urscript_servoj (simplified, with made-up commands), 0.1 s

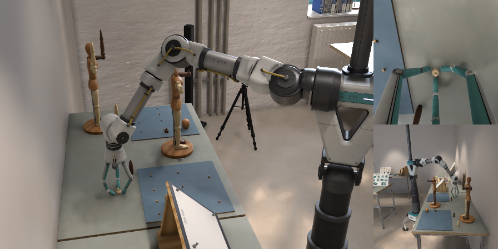R joints 43 107 -103 82 121 -37 52, 66 -813 8, 0 0 -100, -6 -100 0, 31, tips 0 -22 199, 18 11 200, -19 11 200. Torso joints 488. Base. Camera 1311 -102 1050, -84 -28 -47, -32 95 0
servoj([0.7567, 1.8648, -1.7920, 1.4329, 2.1180, -0.6465, 0.8997])
rq_move(210)
set_thumb([0.000, -0.022, 0.199])
set_index([0.018, 0.011, 0.200])
set_middle([-0.019, 0.011, 0.200])
set_torso([0.488])
set_base([0.000, 0.000, 0.0000])

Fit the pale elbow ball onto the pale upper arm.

rq_move(225)
set_thumb([0.000, -0.017, 0.199])
set_index([0.013, 0.008, 0.200])
set_middle([-0.014, 0.008, 0.200])
set_base([0.000, 0.000, 0.0002])
